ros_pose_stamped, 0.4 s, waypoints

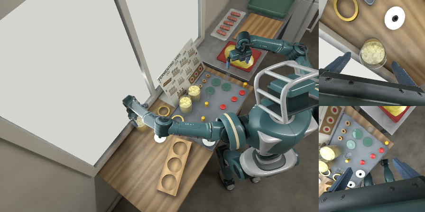R 470 -18 312, 0 0 -100, 0 -100 0, 110. L 398 671 162, 0 0 -100, -91 42 0, 110. Base. Camera -285 481 1400, 50 2 -87, -24 -96 -16
right_pose: {position: {x: 0.4696, y: -0.0176, z: 0.3124}, orientation: {x: 1.000, y: 0.000, z: 0.000, w: 0.000}}
right_gripper: {position: 0.1100}
left_pose: {position: {x: 0.3975, y: 0.6713, z: 0.1616}, orientation: {x: 0.541, y: -0.841, z: 0.001, w: 0.002}}
left_gripper: {position: 0.1100}
base: {forward: 0.0000, left: 0.0000, turn_left: 0.000}

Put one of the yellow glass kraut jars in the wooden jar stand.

right_pose: {position: {x: 0.4696, y: -0.0177, z: 0.3125}, orientation: {x: 1.000, y: 0.000, z: 0.000, w: 0.000}}
left_pose: {position: {x: 0.3951, y: 0.6759, z: 0.0965}, orientation: {x: 0.546, y: -0.838, z: -0.002, w: 0.000}}
